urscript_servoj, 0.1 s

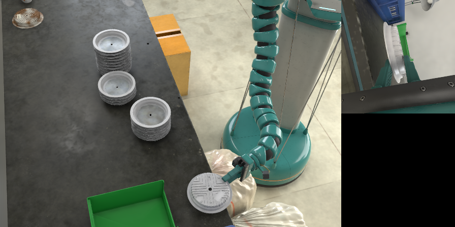R joints -51 12 14 15 -63 -20 -8, 819 -10 67, 92 -40 -1, 2 0 100, 26. Torso joints 554. Camera 1631 174 1406, -57 -30 -76, -49 87 2
servoj([-0.8966, 0.2015, 0.2412, 0.2559, -1.1037, -0.3550, -0.1324])
rq_move(194)
set_torso([0.554])

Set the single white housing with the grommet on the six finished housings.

servoj([-0.7677, 0.1657, 0.2036, 0.3359, -1.0571, -0.3729, -0.3221])
rq_move(255)
set_torso([0.556])
